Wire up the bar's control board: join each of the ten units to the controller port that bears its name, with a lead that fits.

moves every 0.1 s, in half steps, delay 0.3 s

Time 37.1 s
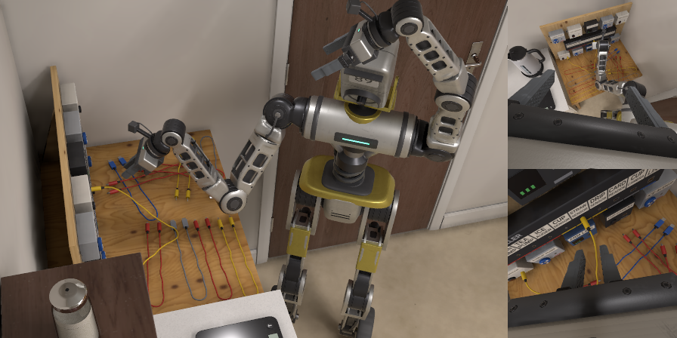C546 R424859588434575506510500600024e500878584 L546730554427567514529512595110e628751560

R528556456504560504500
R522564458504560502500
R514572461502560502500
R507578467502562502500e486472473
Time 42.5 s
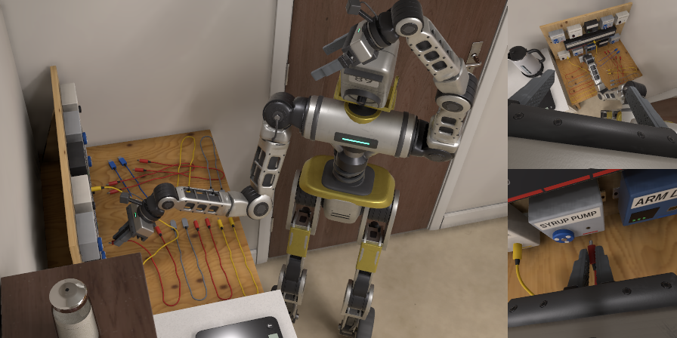C546 R417900557433571481473501596011e517887589 L546730554427567514529512595110e629751560

R469502491
R480500494
R484498495
R482500494
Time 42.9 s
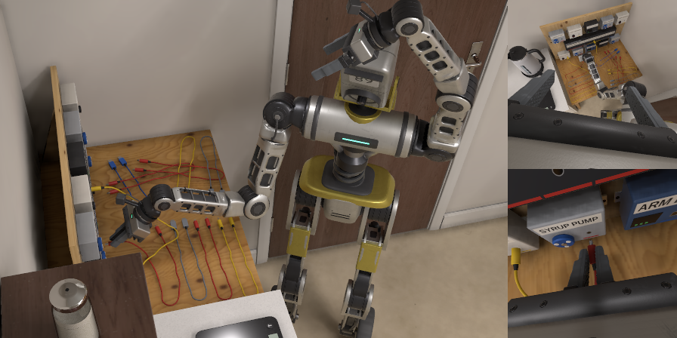C546 R413900556433572481473500596011e514885588 L546730554427567514529512595110e629751560

R476500494
R472502493
R476502494
R484502497500500504500
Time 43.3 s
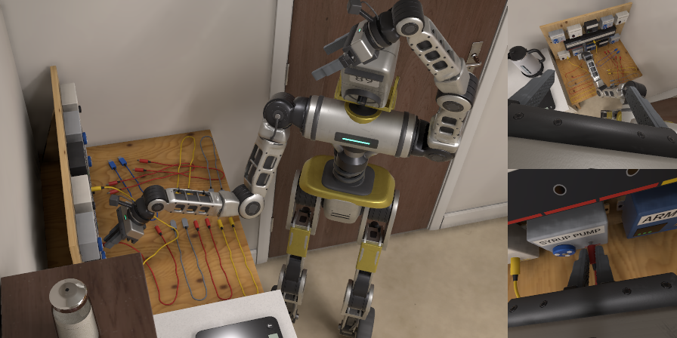C546 R410900555434573482473500596011e511884587 L546730554427566514529512595110e629751560

R492502497
R500502500
R502502500
hold
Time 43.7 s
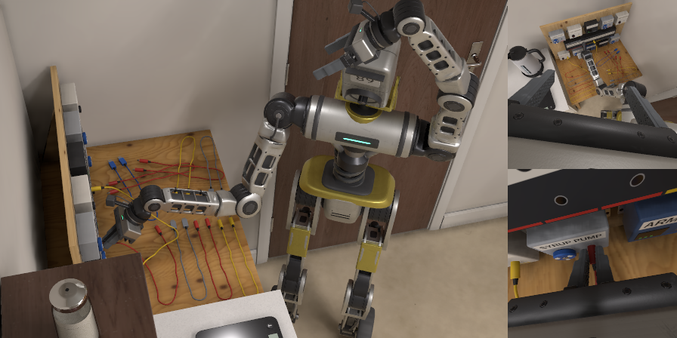C546 R409900555435574482473500596011e509883587 L547730555426566514529512595110e629751560

R502500500
hold
R502500500500500500513
hold
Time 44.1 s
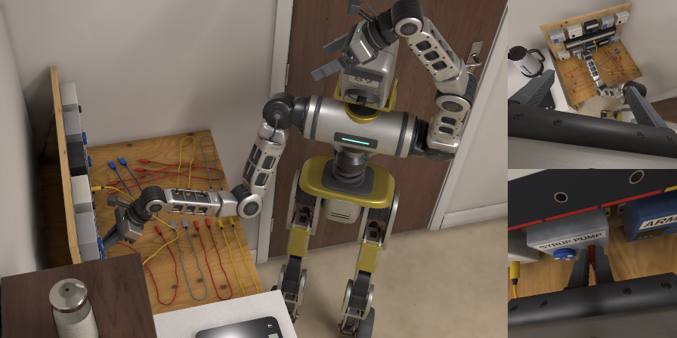C546 R409900555433572482473500596011e510884587 L546730554427567514529512595110e628751560

hold
hold
R502500502
R512492503500502500500
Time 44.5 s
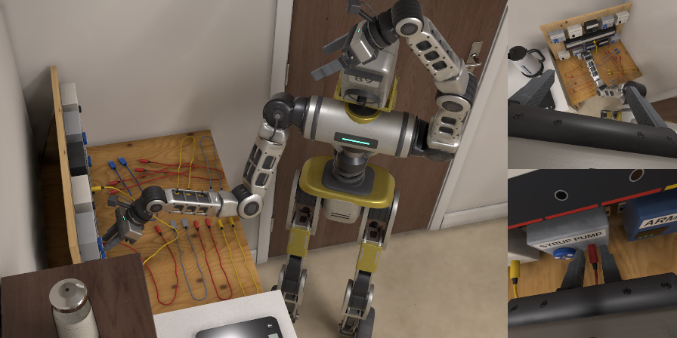C546 R409900555433572482473500596024e510884587 L546730554427567514529512595110e629751560

R526480506500506500500
R545468510500510500500
R563458516500516500500
R576454521500528500500
R582458522500540500500
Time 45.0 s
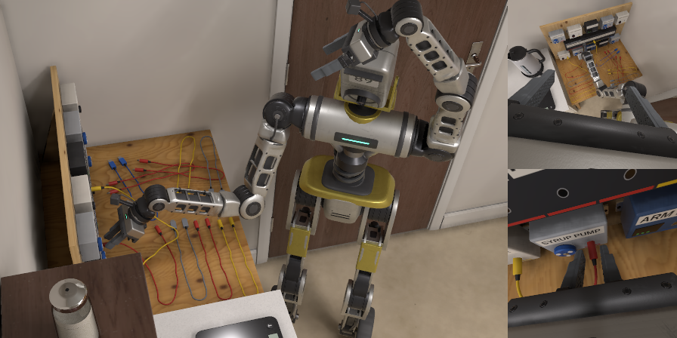C546 R413897556433572484476500597024e515885586 L546730554427567514529512595110e629751560

R574474521500552498500
R560488520500558498500
R549500517500562498500
R541508514500562496500
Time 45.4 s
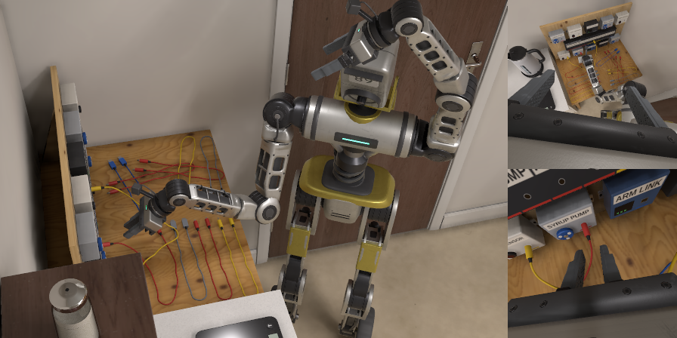C546 R429889560431572499498500600024e528884580 L546730554427567514529512595110e628751560

R537512513500560498500
R537516515500560498500
R537524517500562500500
R534532519502560502500
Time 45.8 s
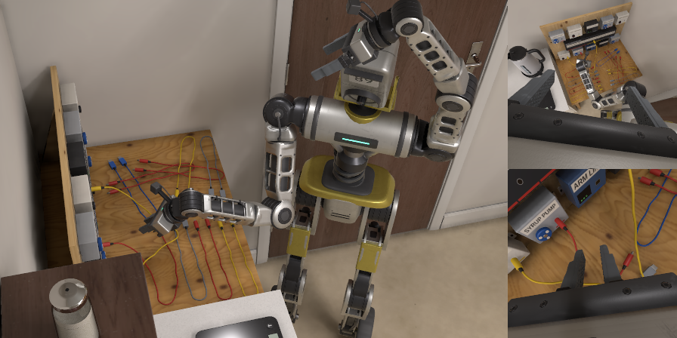C546 R438889564437573525537500593024e533880574 L546730554427567514529512595110e628751560

R526542524504550502500
R518548526506538505500
R510542521506526505500
R505530514506514505500
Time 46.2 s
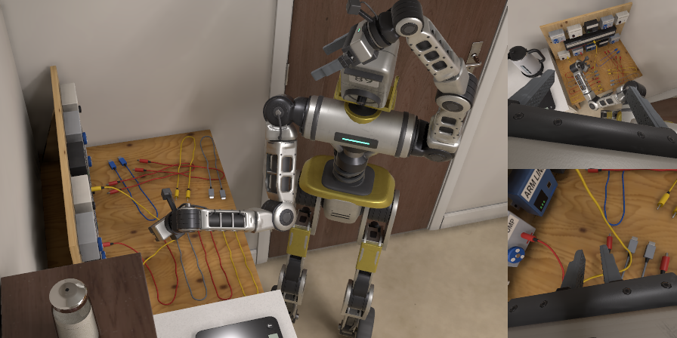C546 R446894567454573550573499568024e533876568 L546730554427567514529512595110e629751560

R501516508502506502500
hold
hold
hold
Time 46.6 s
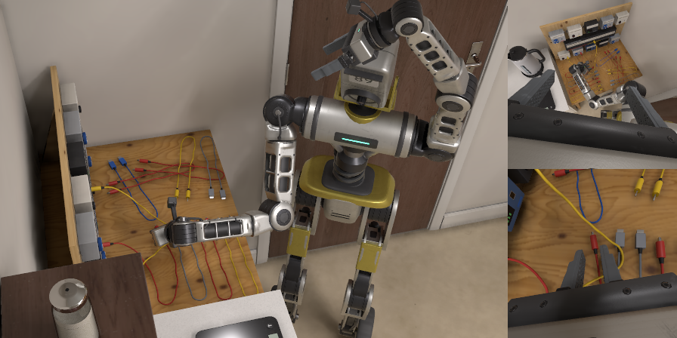C546 R448902572463569562586500552024e532877569 L546730554427567514529512595110e629751560

R496506504
R493514509
R495524512
R497530506
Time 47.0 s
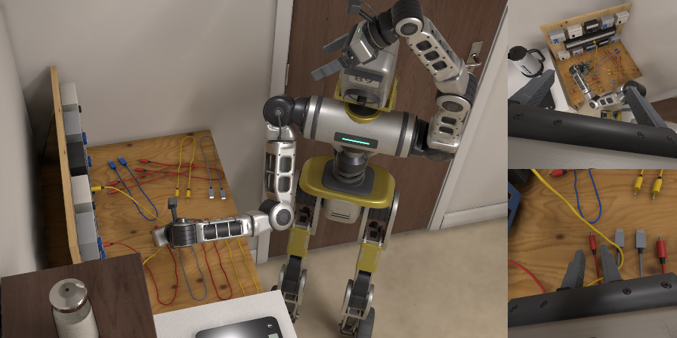C546 R448903572463569562586500551024e532877570 L546730554427567514529512595110e629751560

R498526502
R498516502
R497508506
R493502511
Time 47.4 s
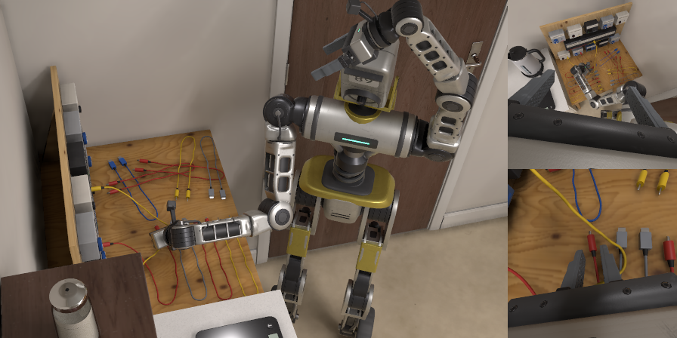C546 R447908574463569562586500551024e532879571 L546730554427567514529512595110e629751560

R490500517
R488500519
R490500517
R493498511
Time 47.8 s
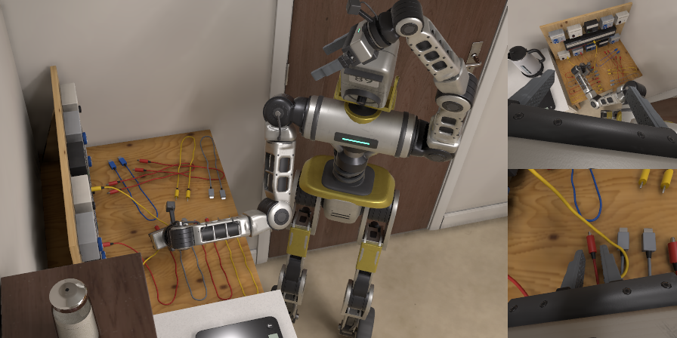C546 R446910576463569562586500551024e531880573 L546730554427567514529512595110e629751560

R495500506
hold
hold
hold
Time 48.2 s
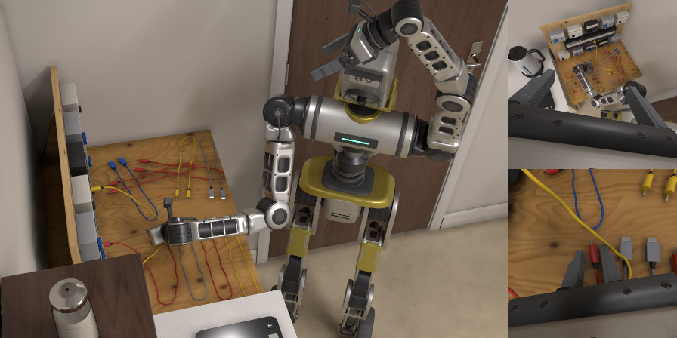C546 R444909579463569562586500551024e530880574 L546730554427567514529512595110e629751560

R502500500500500498476
hold
R500500500500500500500
hold
R503496494
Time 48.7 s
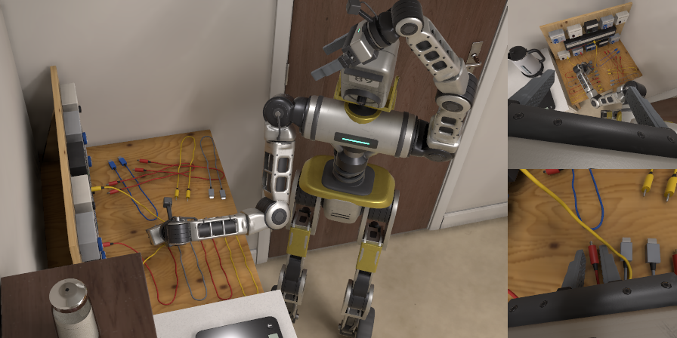C546 R444910579464570562586499551012e530880574 L546730554427567514529512595110e629751560

R512490481500498500500
R519482464498494500500
R527474446498490498500
R522458436496486498500
R506440430494478495500
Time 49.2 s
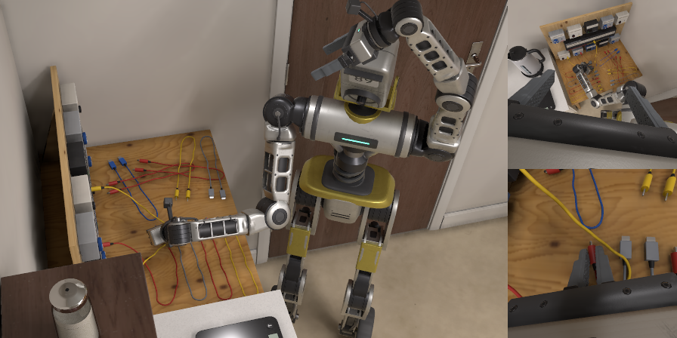C546 R446908576463570562585499552011e532879572 L546730554427567514529512595110e629751560

R482424436494468495500
R461418446495462493500
R454418454494454495500
R458424454496446498500
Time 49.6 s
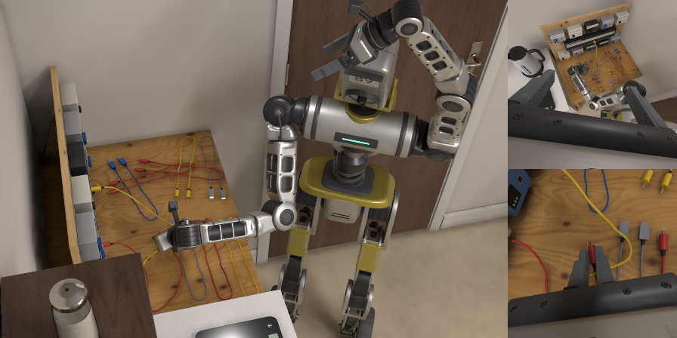C546 R449900564458572555579499561011e534876568 L546730554427567514529512595110e629751560

R472432453500442500500
R482442454502442502500
R488454457502442504500e499506506
R490460459501442506500
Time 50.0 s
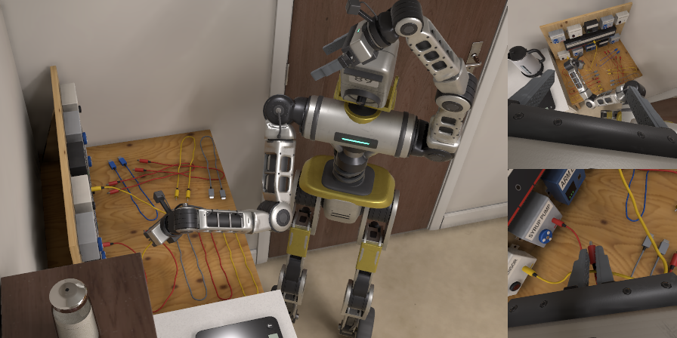C546 R441883554445575537555499583011e530871563 L546730554427567514529512595110e629751560

R480472460501442506500
R462488458499442506500
R447506463499450506500
R440522470497464506500
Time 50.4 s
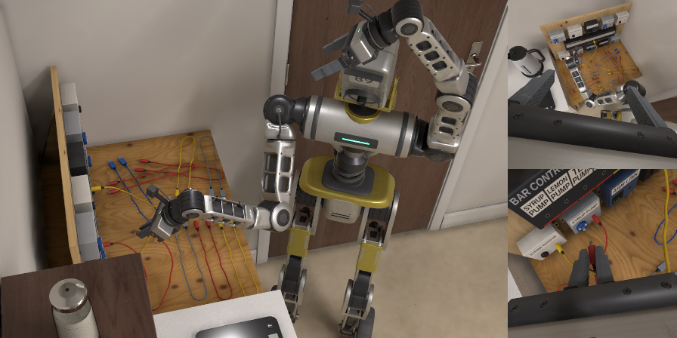C546 R437871543432573507510499600011e528872563 L546730554427567514529512595110e629751560

R448526481498478504500
R463522489500486502500
R480512494500492500500
R492506499
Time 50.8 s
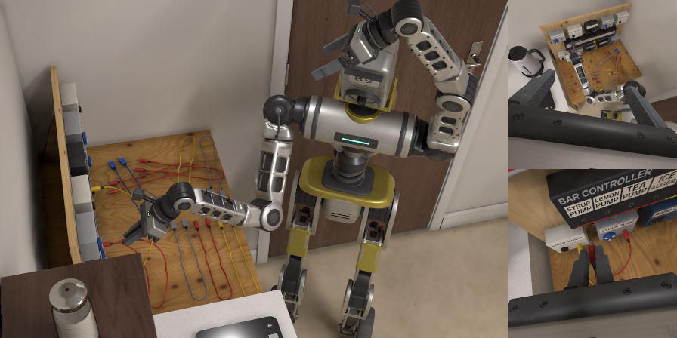C546 R426873536430570484478500598011e520874566 L546730554427567514529512595110e629751560

hold
hold
R500500500
R498500500
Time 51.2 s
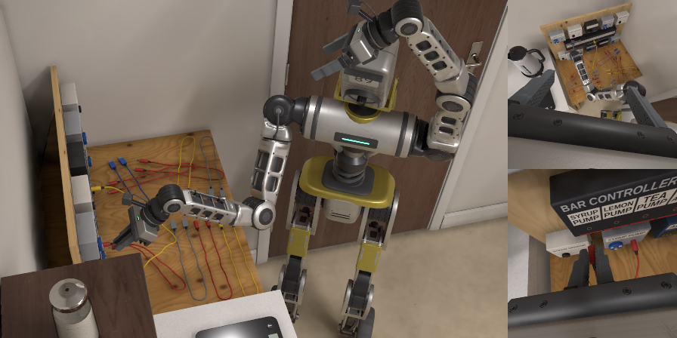C546 R422875535431570481473500596011e518874567 L546730554427567514529512595110e629751560

R484498497
R472496493
R472498493
R480500494
R482498494
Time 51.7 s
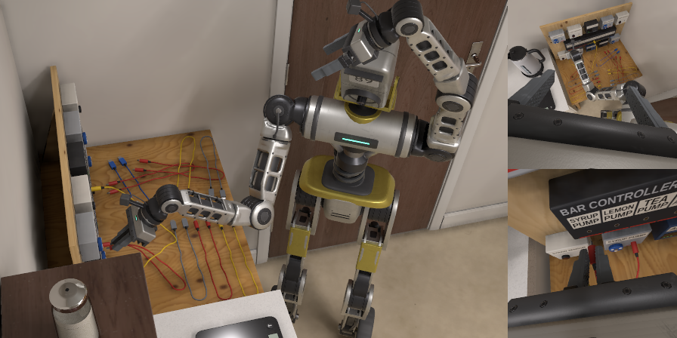C546 R419875534431570481473500596011e516873567 L546730554427567514529512595110e629751560

R482498496
R476500494
R472500493
R474500494
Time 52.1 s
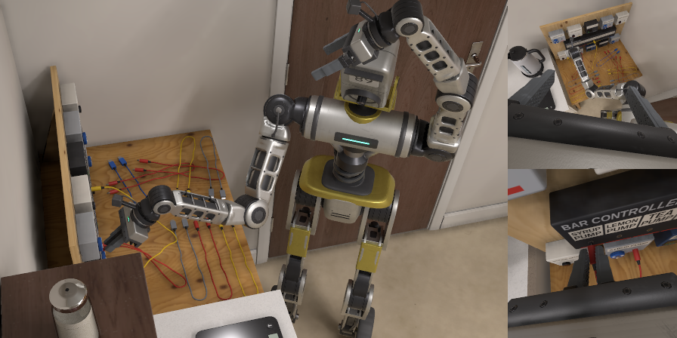C546 R416875533432571481473500596012e512871566 L546730554427566514529512595110e629751560

R484500495
R492500497
R500500500 L494502497
R502500500
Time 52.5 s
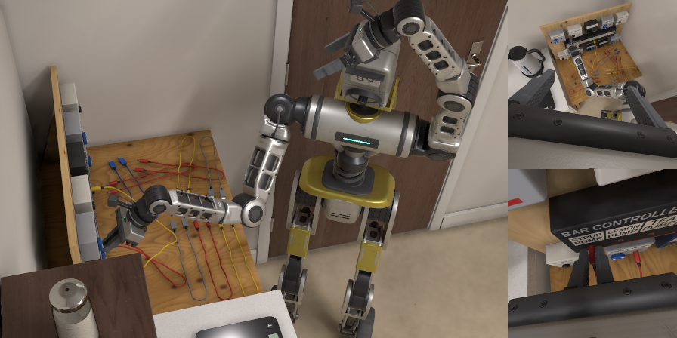C546 R415875533433572482473500596011e511870566 L547730555426566514529512595110e629751560

R502500500
R502500500500500502500
hold
R502500500500500500513
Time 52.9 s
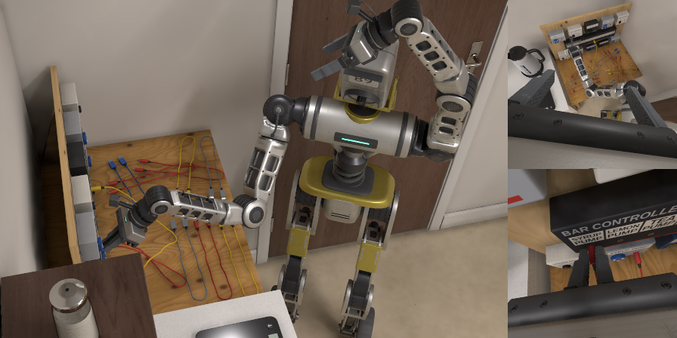C546 R415875533431570481473500596011e512871566 L546731554427567514529512595110e629751560

hold
hold
hold
R502498500
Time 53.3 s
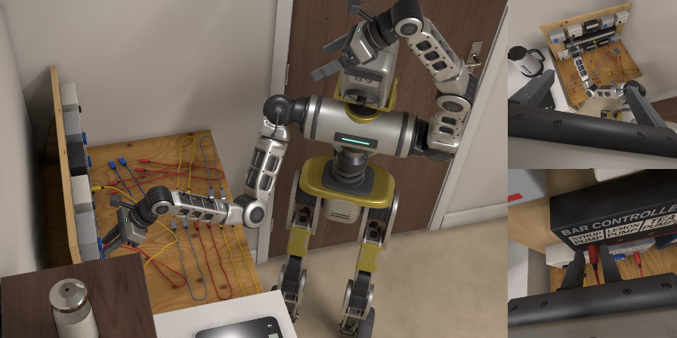C546 R415875533431570481473500596024e512871566 L546730554427567514529512595110e629751560

R512488503
R524474506500500502500
R539458512500500504500
R553446517500502504500
R564436530497502506500
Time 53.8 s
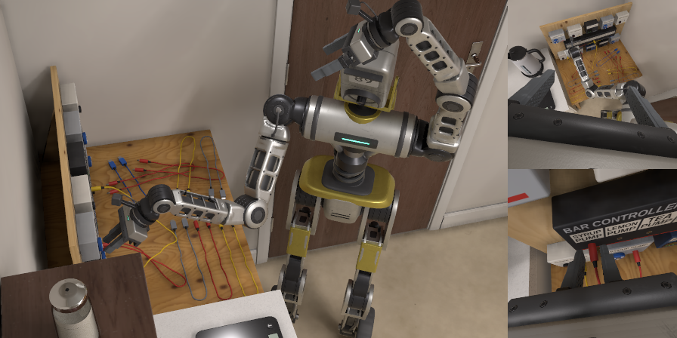C546 R417873533431570481473500596024e513871566 L546730554427567514529512595110e629751560

R566436548497502508500
R551456577497502510500
R533480599497502512500
R514506612499504514500
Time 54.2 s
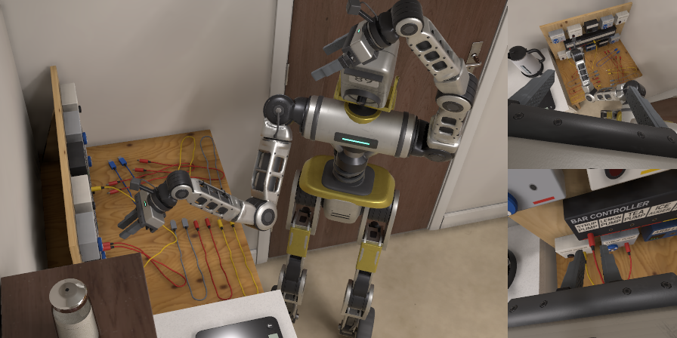C546 R428861538428566480474500597024e519872565 L546730554427567514529512595110e629751560

R500520612499504514500
R490530612497502510500
R484534609497500508500
R476536608499500506500
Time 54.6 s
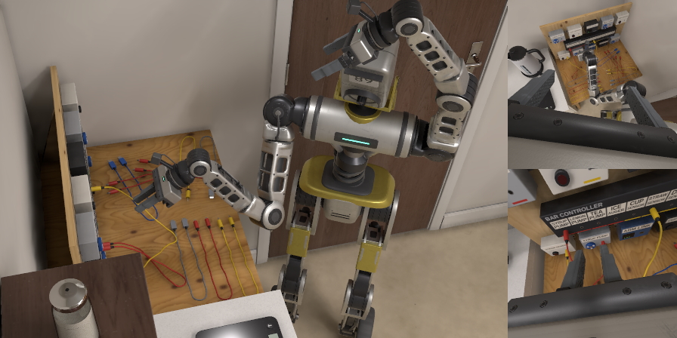C546 R434858559422559481476500597024e525878572 L546730554427567514529512595110e629751560

R472540606500500504500
R467544601500498500500
R463546597502496498500
R457548594502496496500
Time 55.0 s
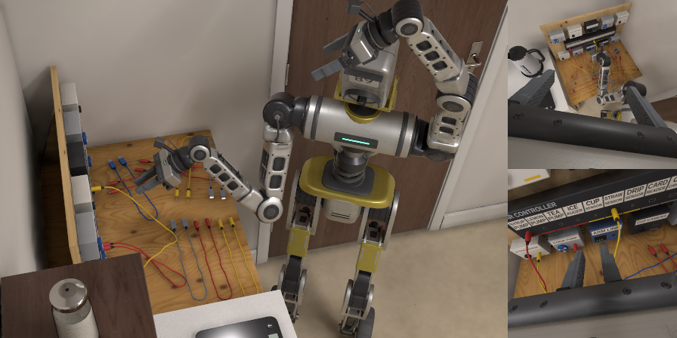C546 R430867585418554479476500597024e525888589 L546730554427567514529512595110e629751560

R455550592503494492500
R452554588503494490500
R450556586503494490500
R450562582503494490500
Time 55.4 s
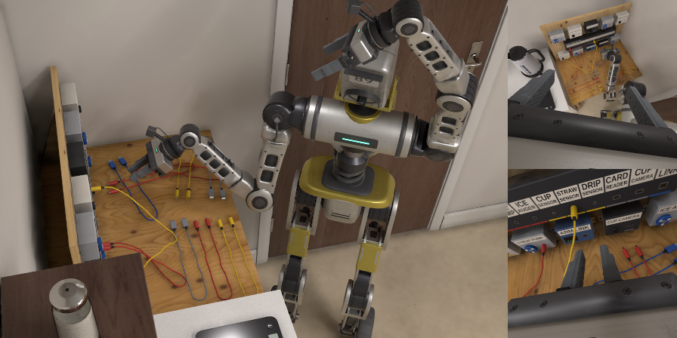C546 R421877605421557477472500596024e519891604 L546730554427567514529512595110e629751560

R453566574503492490500
R461568553503492490500
R471564527505494492500
R483550508505496494500
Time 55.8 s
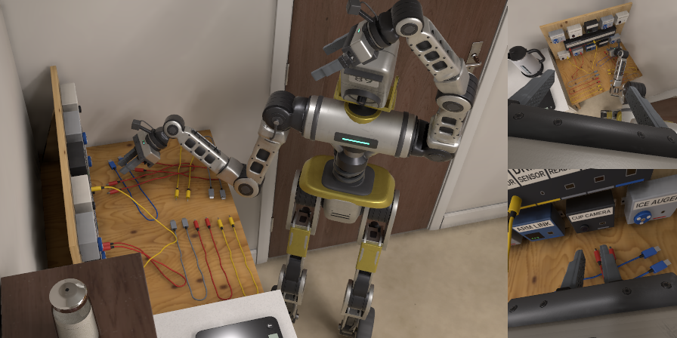C546 R411888621426562475468500595024e513890614 L546730554427567514529512595110e629751560

R490534499502498496500
R496518498
R500506498500500498500
hold
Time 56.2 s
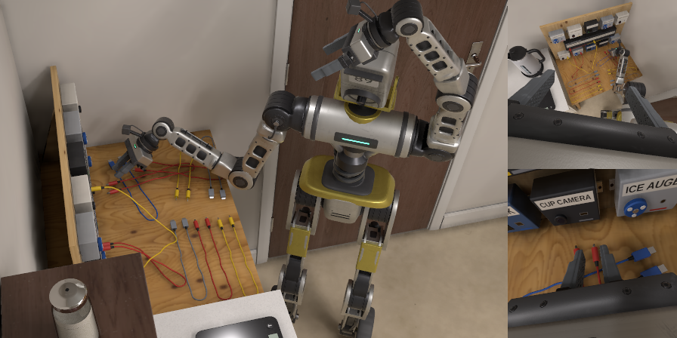C546 R406901626431567473463500593024e509889621 L546730554427567514529512595110e629751560

hold
R490510497500502500500e493500487
R482520494500504500500
R483530492
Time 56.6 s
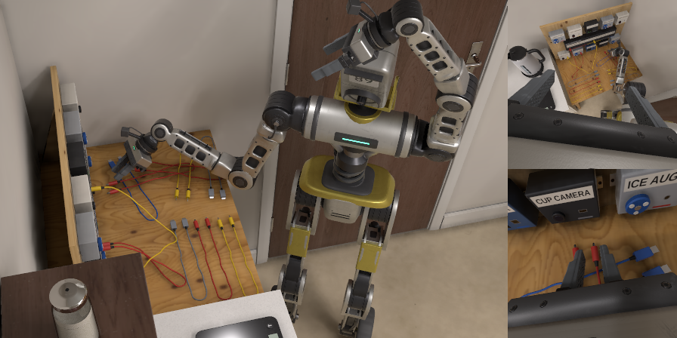C546 R406902626431567473463500593024e508889621 L546730554427567514529512595110e629751560

R488534495
R494530497
R498520500
hold
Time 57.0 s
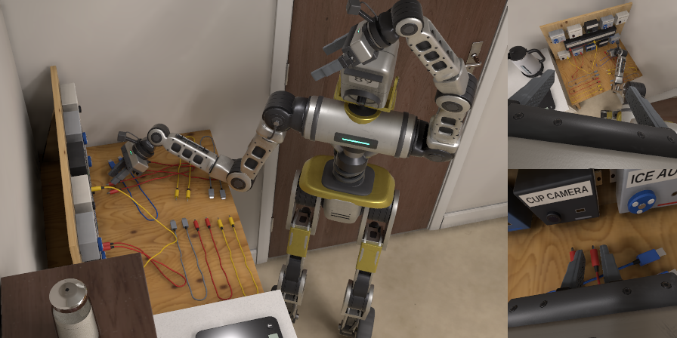C546 R403906625431567474465500594024e507889619 L546730554427567514529512595110e628751560

hold
hold
hold
R500502500502500500476
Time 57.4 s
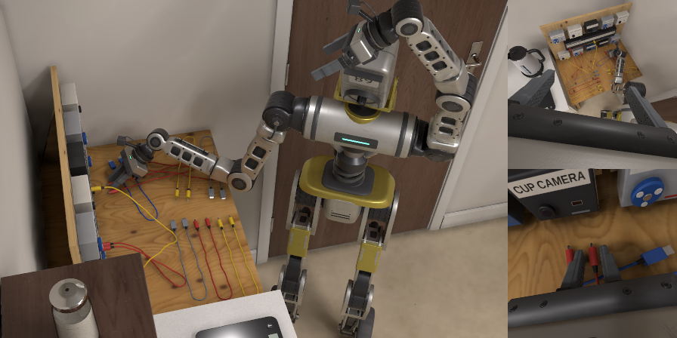C546 R402910625431567474465500594024e508889619 L546730554427567514529512595110e628751560

hold
R500500500500500500500
hold
R500498500
R500486502
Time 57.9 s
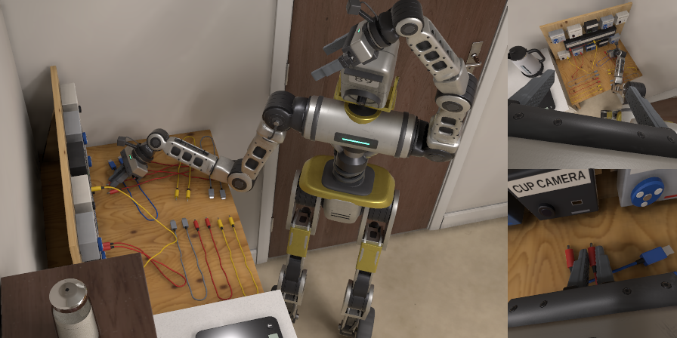C546 R402910625431567474465499594012e508889619 L546730554427567514529512595110e628751560

R501472506500502500500
R498460522500504500500
R494458542500506500500
R490466565500506500500
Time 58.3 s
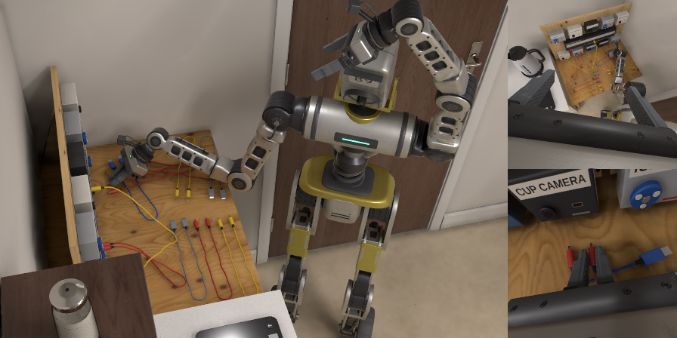C546 R402908625431567474465500594012e507889619 L546730554427567514529512595110e628751560

R484480585500506500500
R479490593500506500500e470478541
R474494590500508500500
R466496565
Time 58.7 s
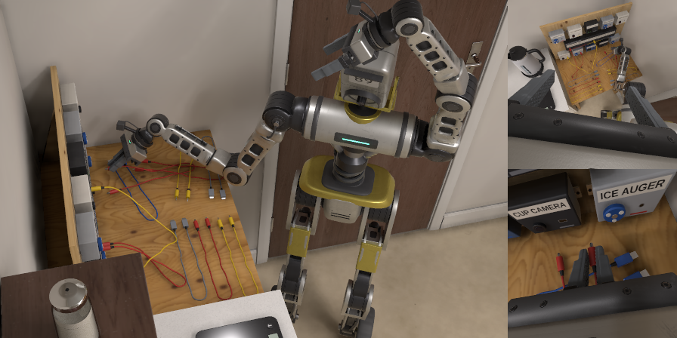C546 R400900638430567478469500595012e503886626 L546730554427567514529512595110e628751560

R458498538
R463500515502502500500
R472502501
R486502497
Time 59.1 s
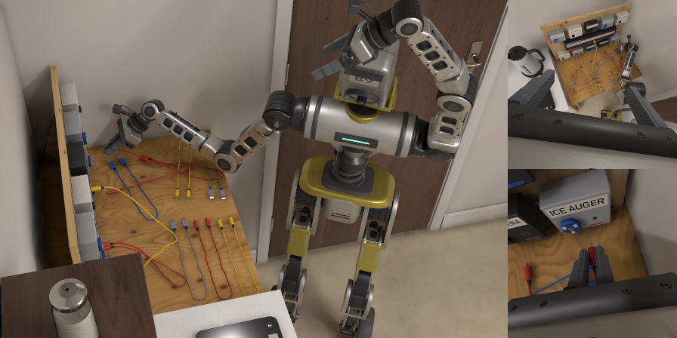C546 R394899652429567480472500596012e497882632 L546731554427567514529512595110e629750560

hold
hold
hold
R500500500
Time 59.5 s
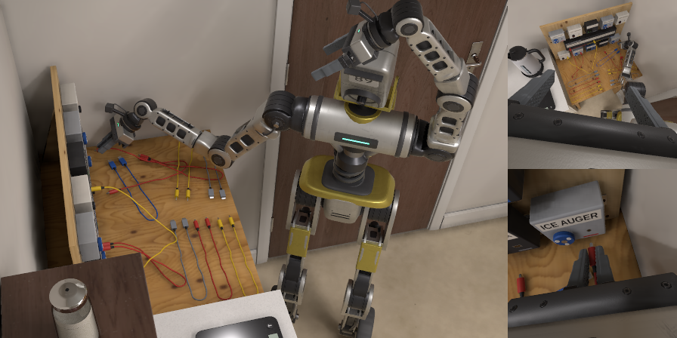C546 R389900652429568481473499596012e492879634 L546730554427567514529512595110e629750560

hold
hold
hold
R484500497498500500500
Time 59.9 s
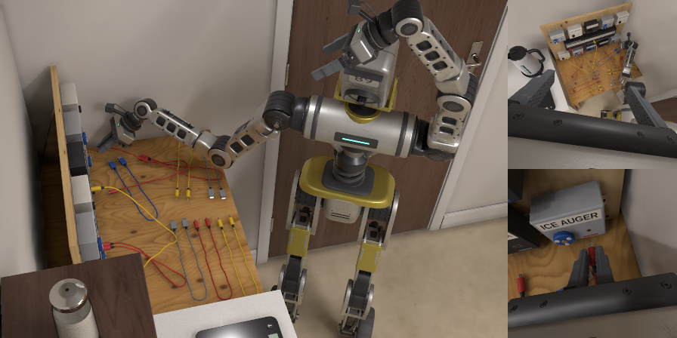C546 R389900652429568481473499596012e492879633 L546730554427567514529512595110e629750560

R471500491
R471498491
R480500494
R484500495
R482500494500500502500
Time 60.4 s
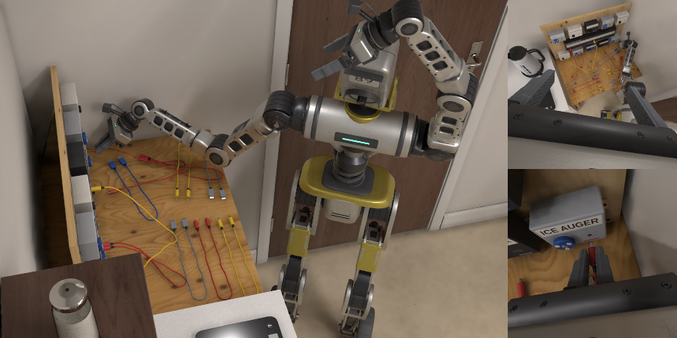C546 R386900652429567480473500596012e490877634 L546730554427567514529512595110e629750560

R478498494
R474498494
R476498494
hold
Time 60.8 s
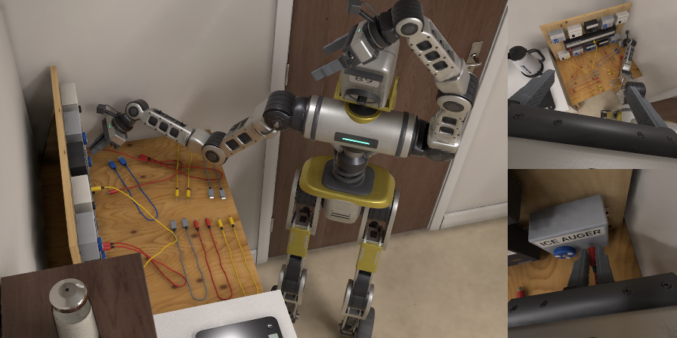C546 R383900651429568480473500596012e487875634 L546730554427567514529512595110e629750560

R496498500
R504498500
R506498501
hold
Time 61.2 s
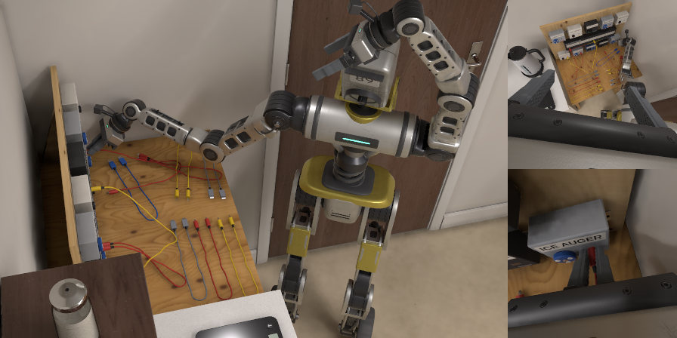C546 R381900650430568480473500596012e486873634 L546730554427566514529512595110e629750560

hold
hold
R500498500500500500500
hold
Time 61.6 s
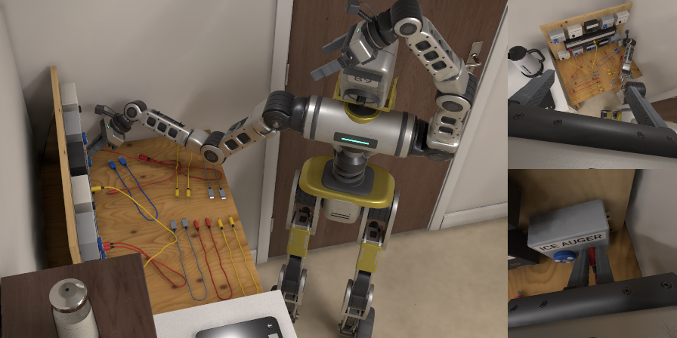C546 R381900650428567480473500596012e487874633 L545731554427567514529512595110e629750560

hold
R502498500
R502498500500500500512
hold
hold
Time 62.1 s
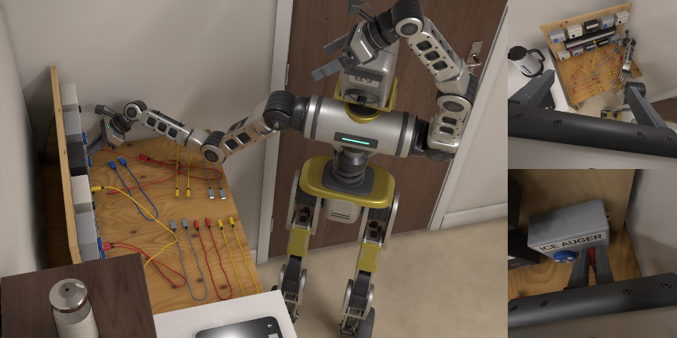C546 R381900650428567480474500596012e487874634 L546730554427567514529512595110e629750560

hold
hold
R512492503
R525478508
